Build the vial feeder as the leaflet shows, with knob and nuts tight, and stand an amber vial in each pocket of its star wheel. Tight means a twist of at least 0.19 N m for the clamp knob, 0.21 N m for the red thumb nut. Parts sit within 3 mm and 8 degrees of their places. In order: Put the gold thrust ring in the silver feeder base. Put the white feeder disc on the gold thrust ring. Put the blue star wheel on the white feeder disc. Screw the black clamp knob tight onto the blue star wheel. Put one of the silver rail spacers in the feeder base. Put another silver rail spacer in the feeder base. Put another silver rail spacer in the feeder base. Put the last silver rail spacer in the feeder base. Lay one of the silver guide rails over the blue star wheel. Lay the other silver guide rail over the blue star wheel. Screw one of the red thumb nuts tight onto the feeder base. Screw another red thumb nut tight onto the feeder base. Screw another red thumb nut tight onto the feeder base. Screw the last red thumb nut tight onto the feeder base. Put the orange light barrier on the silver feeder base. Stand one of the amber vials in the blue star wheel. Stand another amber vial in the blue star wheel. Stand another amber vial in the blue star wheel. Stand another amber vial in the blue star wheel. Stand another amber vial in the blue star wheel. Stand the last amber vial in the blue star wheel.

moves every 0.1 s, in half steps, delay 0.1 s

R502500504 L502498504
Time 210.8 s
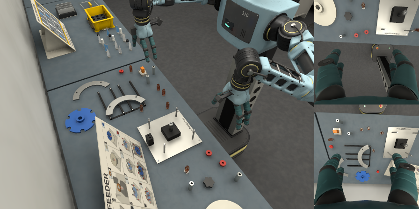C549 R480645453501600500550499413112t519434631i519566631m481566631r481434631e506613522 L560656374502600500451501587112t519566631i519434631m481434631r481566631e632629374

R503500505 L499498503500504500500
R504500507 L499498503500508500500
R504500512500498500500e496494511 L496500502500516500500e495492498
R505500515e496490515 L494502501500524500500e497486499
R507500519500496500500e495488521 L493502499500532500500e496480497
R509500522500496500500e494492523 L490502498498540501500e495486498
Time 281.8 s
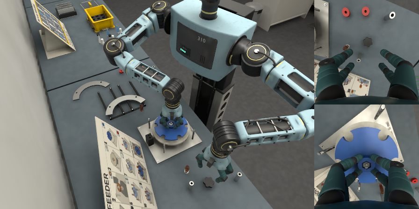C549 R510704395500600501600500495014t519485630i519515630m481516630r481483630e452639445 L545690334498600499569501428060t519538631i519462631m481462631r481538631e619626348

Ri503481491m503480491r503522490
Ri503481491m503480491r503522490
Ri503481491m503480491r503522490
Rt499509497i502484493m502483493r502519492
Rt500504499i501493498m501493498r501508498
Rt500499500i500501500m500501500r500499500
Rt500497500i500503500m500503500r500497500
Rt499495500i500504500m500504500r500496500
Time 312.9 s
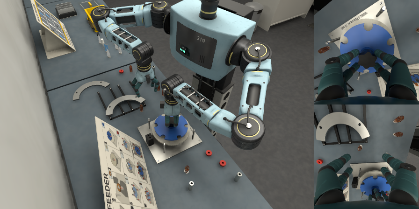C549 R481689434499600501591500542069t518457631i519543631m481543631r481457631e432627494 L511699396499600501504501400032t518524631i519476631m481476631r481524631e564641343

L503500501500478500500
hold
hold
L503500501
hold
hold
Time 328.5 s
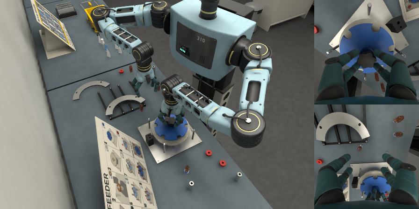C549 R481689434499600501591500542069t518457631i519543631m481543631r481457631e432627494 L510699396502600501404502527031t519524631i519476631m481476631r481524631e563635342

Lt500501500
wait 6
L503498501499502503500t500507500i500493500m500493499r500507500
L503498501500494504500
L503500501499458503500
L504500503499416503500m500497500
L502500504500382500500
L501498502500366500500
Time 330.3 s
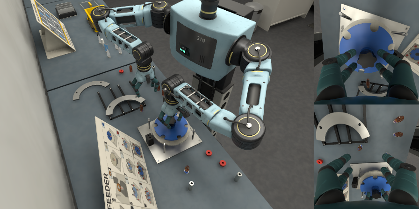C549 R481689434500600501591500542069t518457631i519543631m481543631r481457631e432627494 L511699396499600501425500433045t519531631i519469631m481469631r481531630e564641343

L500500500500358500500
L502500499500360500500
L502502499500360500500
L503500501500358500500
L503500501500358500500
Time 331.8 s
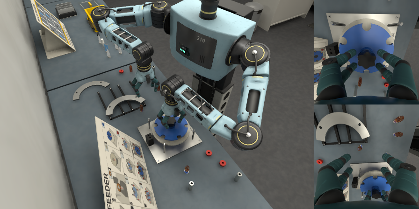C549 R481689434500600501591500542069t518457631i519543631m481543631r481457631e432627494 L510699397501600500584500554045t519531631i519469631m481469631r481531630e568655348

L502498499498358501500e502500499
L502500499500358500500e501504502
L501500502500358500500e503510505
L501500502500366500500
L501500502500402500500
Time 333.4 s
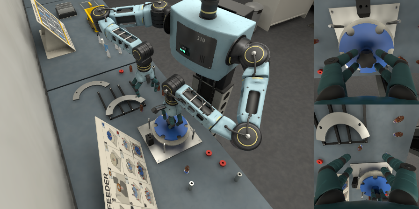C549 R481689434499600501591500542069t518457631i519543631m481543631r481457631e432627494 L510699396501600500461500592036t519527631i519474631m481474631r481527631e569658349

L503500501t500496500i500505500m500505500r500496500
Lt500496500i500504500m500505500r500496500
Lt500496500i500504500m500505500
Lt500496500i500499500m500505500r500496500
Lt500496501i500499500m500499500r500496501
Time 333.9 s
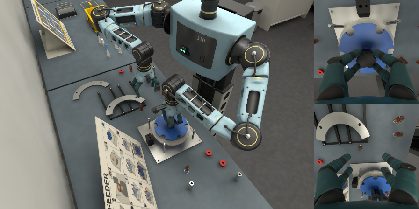C549 R481689434499600501591500542069t518457631i519543631m481543631r481457631e432627494 L510699396501600500461500592024t519520631i519480631m481480631r481521630e569658349

Lt500501501m500499500
Lt500502500r500496500
Lt500498500i500501500m500502500r500499500
Lt500494498i500507498m500507498r500494498
Lt500492498i500509497m500510497r500492497
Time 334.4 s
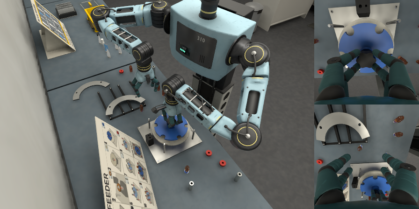C549 R481689434499600501591500542069t518457631i519543631m481543631r481457631e432627494 L510699396501600501461500592024t519519631i519479631m481480631r481518631e569658349

Lt500495498i500506498m500507498r500494498
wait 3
L503498501500540500500i500506499r500494498
L503498501500578500500m500507498
L503498501500610500500
L503500501500622500500t500495499i500507498r500493498
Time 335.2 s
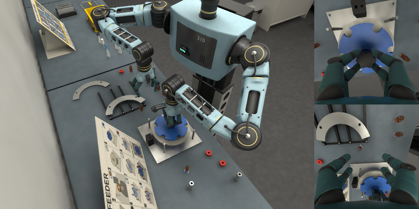C549 R481689434499600501591500542069t518457631i519543631m481543631r481457631e432627494 L510699396501600500469500595021t519518631i519480631m481481631r481518631e569657349

L503500501500628500500i500508497m500508497r500492497e492468484
L501500502500628500500e492466484
L501500502500628500500e492468484
L500500500500628500500i500509498e494470488
L501500502500628500500e494474488
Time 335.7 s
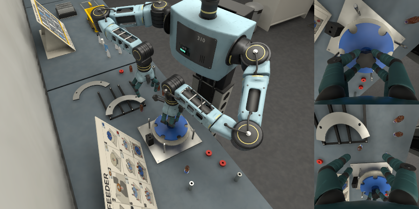C549 R481689434499600501591500542069t518457631i519543631m481543631r481457631e432627494 L510699397501600499556500583021t519517631i519480631m481481631r481517631e567651346

L501500502500630500500
L501500502502630499500
L501500502502630499500
L499500503502628499500
L500500504500628500500
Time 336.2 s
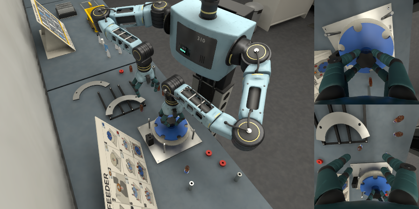C549 R481689434499600501591500542069t518457631i519543631m481543631r481457631e432627494 L511699396500600499600500510021t519517631i519480631m481481631r481518631e566647344

L502500504500628500500
L502498504500628500500e490472494
L502498504500630500500
L502500504500630500500
L502500504500630500500
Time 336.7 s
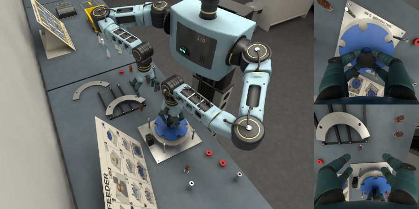C549 R481689434499600501591500542069t518457631i519543631m481543631r481457631e432627494 L511699396499600500578500437021t519517631i519480631m481481631r481518631e565642343

L502500504500628500500
L502500504500628500500
L502500504500628500500
L504500503500628500500
L504500504500628500500e494476496
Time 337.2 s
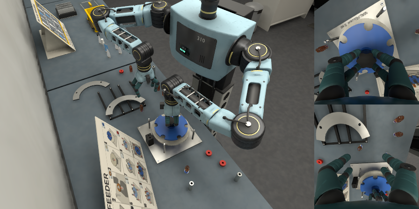C549 R481689434499600501591500542069t518457631i519543631m481543631r481457631e432627494 L511699396499600500493500400021t519517631i519481631m481482630r481518631e563638342

L504500504500630500500
L504500504500630500500
L504500503500630500500
L504500503500628500500
L503500501500628500500t499494498m500506499r500492498
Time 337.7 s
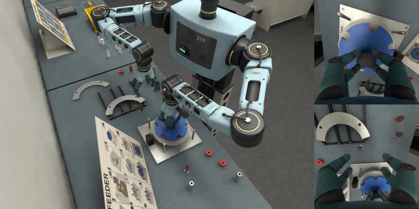C549 R481689434500600501591500542069t518457631i519543631m481543631r481457631e432627494 L510699396500600501419500442021t519518631i519481631m481482630r481518631e562634342

L503500501500622500500
L504498500500590500500
L503500501500552500500
hold
hold
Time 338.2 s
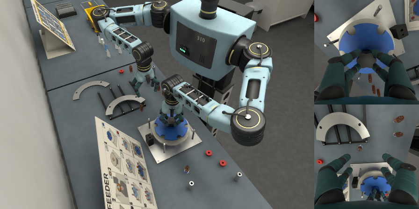C549 R481689434500600501591500542069t518457631i519543631m481543631r481457631e432627494 L510699396501600501400501510021t519518631i519481631m481482631r481518631e562631341

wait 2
Lt500496499i500506498m500505499r500494498
Lt500499499i500502499m500502499r500498499
Lt500501500i500499500m500499500r500501500
Lt500503500i500497500m500497500r500503500
Lt500505500i500495500m500495500r500505500
Lt500513500i500488500m500488500r500512500
L503498501t500511500i500492500m500490500r500510500
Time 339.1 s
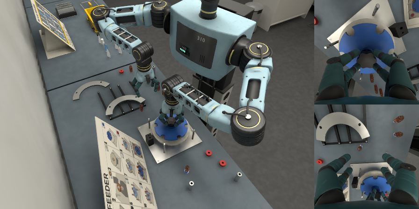C549 R481689434499600501591500542069t518457631i519543631m481543631r481457631e432627494 L510700396501600501401501512029t519522631i519477631m481478631r481522631e562631341

Lt500506500m500493500r500507500
Lr500502500
hold
L503500501501494502500
L502500499501456502500
L502500499500412500500e503508501
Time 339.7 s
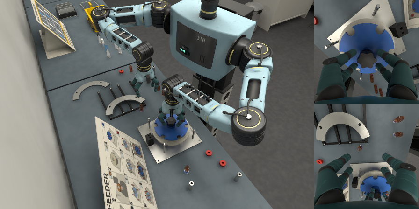C549 R481689434500600501591500542069t518457631i519543631m481543631r481457631e432627494 L510699396500600501401500511044t519530631i519470631m481470631r481530631e562631341

L502500499500376500500e501512502
L501500502500360500500
L502500504500354500500
L502498504500352500500
L502498504500352500500
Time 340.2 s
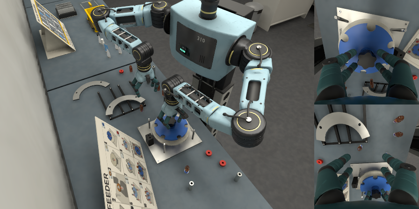C549 R481689434500600501591500542069t518457631i519543631m481543631r481457631e432627494 L510699396499600501425500434044t519530631i519470631m481470631r481530631e563634341

L503500501500352500500
L503500501500352500500
L503500501500352500500e506520504
L503498501500352500500
L503500501500352500500
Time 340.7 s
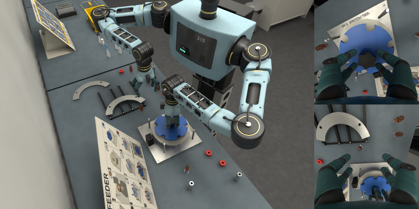C549 R481689434499600501591500542069t518457631i519543631m481543631r481457631e432627494 L511699396499600500516500401044t519530631i519470631m481470631r481530631e564639342

L503500501500352500500
L503502501500352500500
L502500499500352500500
L502500499500352500500e509522504
L502498499500352500500
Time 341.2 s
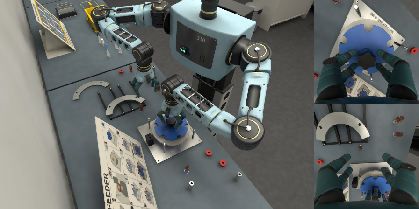C549 R481689434500600501591500542069t518457631i519543631m481543631r481457631e432627494 L511699397500600499592500461044t519530631i519470631m481470631r481530631e565644343

L501498502500352500500
L501500502500352500500
L501500502498352501500
L501500502498352501500
L501500502498352501500e508528512
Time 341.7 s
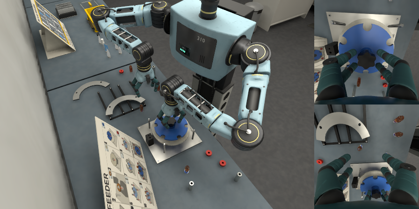C549 R481689434500600501591500542069t518457631i519543631m481543631r481457631e432627494 L510699397501600499582500557044t519530631i519470631m481470631r481530631e567649345

L501500502500352500500e508528512
L501500502500350500500e509528513
L503500501500350500500e508532516
L503498501498358501500e508532516
L504498503498396501500
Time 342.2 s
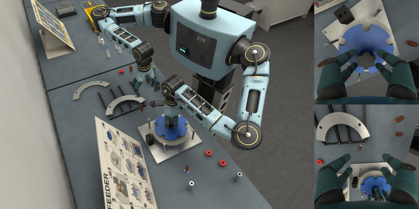C549 R481689434500600501591500542069t518457631i519543631m481543631r481457631e432627494 L509700396502600500496500600044t519530631i519470631m481470631r481530631e568655348

hold
hold
hold
hold
hold
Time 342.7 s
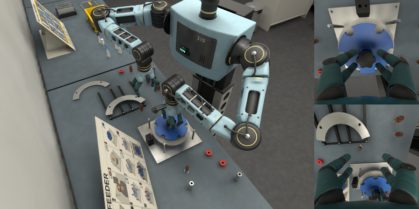C549 R481689434499600501591500542069t518457631i519543631m481543631r481457631e432627494 L510699396501600500461500592044t519530631i519470631m481470631r481530631e569658349

Lt500495500i500505500m500505500r500495500
hold
Lt500495500i500505500m500505500r500495500
Lt500495500i500505500m500505500r500495500
Lt500495500i500505500m500505500r500495500
Lt500495500i500505500m500505500r500495500
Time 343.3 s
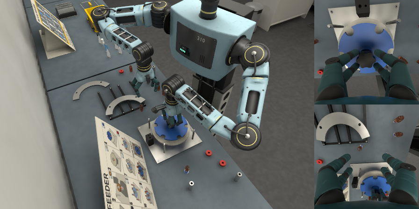C549 R481689434499600501591500542069t518457631i519543631m481543631r481457631e432627494 L510699396501600500461500592031t519523631i519476631m481475631r481524631e569658349

Lt500495500i500505500m500505500r500495500
Lt500495500i500505500m500505500r500495500
Lt500495500i500500499m500505500r500495500
Lt500499500i500499500m500501500r500498500
Lt500497498i500507498m500505498r500495498
Lt500495498i500512497m500510497r500492497
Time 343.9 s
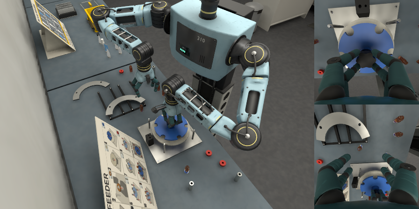C549 R481689434499600501591500542069t518457631i519543631m481543631r481457631e432627494 L510699396501600500461500592023t519518631i519478631m481480632r481518631e569658349

Lt500496499i500509498m500507498r500495498
Li500507498
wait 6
L501500502500538500500
L500500500500576500500
L502500499500610500500
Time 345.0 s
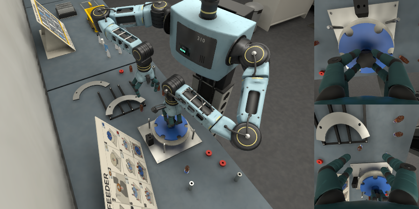C549 R481689434499600501591500542069t518457631i519543631m481543631r481457631e432627494 L510699396501600500469500595021t519517631i519480631m481481631r481518631e569658349

L500500500500622500500
L500500500500628500500i500508498m500507498r500493498
L501500502500628500500t500495498i500509497m500508497r500492497e492468484
L501500502500628500500e493468486
L501500502500628500500e491468487
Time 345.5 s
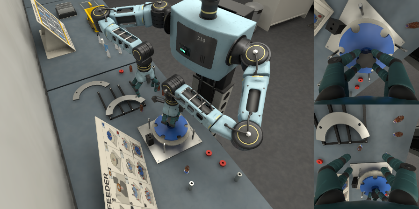C549 R481689434499600501591500542069t518457631i519543631m481543631r481457631e432627494 L510699397501600499549501587021t519517631i519480631m481482631r481518631e568653347

L501500502502628499500e492472488
L501500502502630499500e493474490
L499500503500630500500e491474491
L499500503500630500500
L499500503500628500500
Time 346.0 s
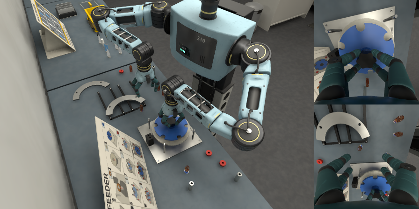C549 R481689434499600501591500542069t518457631i519543631m481543631r481457631e432627494 L510700397500600499598500518020t519517631i519480631m481482631r481518631e566647344

L502500504500628500500
L502500504500628500500
L502500504500628500500
L504500503500628500500
L502500504500630500500
